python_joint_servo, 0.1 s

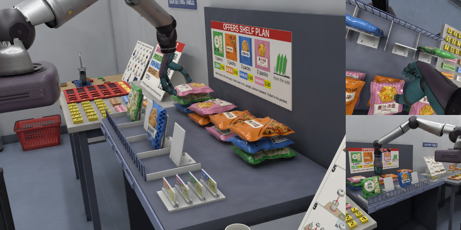R joints -22 71 26 54 -30 59 -110, 607 324 154, 58 -23 -78, -72 30 -62, 60, tips 15 9 125, 21 84 125, 4 84 125, -12 85 121, -27 87 109. Torso joints 889. Base. Camera 125 -1167 527, 27 92 -30, 95 -31 -8
arm.servo_j([-0.392, 1.232, 0.461, 0.948, -0.529, 1.037, -1.927])
arm.gripper.move(0.060)
arm.move_thumb(0.015, 0.009, 0.125)
arm.move_index(0.021, 0.084, 0.125)
arm.move_middle(0.004, 0.084, 0.125)
arm.move_ring(-0.012, 0.085, 0.121)
arm.move_little(-0.027, 0.087, 0.109)
torso.move(0.889)
base.move(0.000, 0.000, 0.000)

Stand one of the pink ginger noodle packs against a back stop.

arm.servo_j([-0.347, 1.203, 0.461, 1.056, -0.624, 0.924, -2.132])
